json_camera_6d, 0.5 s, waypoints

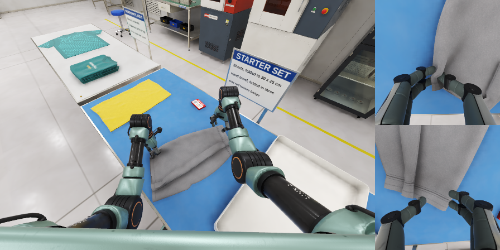R 178 10 798, 0 61 79, -67 -59 46, 43, tips 0 -31 146, 12 30 147, -12 30 147. L -177 143 753, 5 66 75, 74 48 -48, 2, tips 0 9 143, 12 -11 145, -12 -11 145. Base. Head 1 51. Camera 714, 0 -62 -78
{"right": {"position": [0.178, 0.010, 0.798], "rotation": [-0.745, 0.529, -0.406, -0.667, -0.587, 0.459], "gripper": 0.043, "thumb": [0.000, -0.031, 0.146], "index": [0.012, 0.030, 0.147], "middle": [-0.012, 0.030, 0.147]}, "left": {"position": [-0.177, 0.143, 0.753], "rotation": [0.676, -0.576, 0.459, 0.735, 0.482, -0.477], "gripper": 0.002, "thumb": [0.000, 0.009, 0.143], "index": [0.012, -0.011, 0.145], "middle": [-0.012, -0.011, 0.145]}, "base": [0.000, 0.000, 0.000], "head": [0.018, 0.897]}

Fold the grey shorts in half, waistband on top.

{"right": {"position": [0.179, 0.015, 0.822], "rotation": [-0.889, 0.354, -0.289, -0.457, -0.698, 0.551], "gripper": 0.046, "thumb": [0.000, -0.032, 0.146], "index": [0.012, 0.029, 0.147], "middle": [-0.012, 0.029, 0.147]}, "left": {"position": [-0.178, 0.144, 0.752], "rotation": [0.676, -0.576, 0.460, 0.735, 0.482, -0.477], "gripper": 0.000, "thumb": [0.000, -0.007, 0.135], "index": [0.012, 0.002, 0.140], "middle": [-0.012, 0.001, 0.140]}, "base": [0.000, 0.000, 0.000], "head": [0.018, 0.897]}
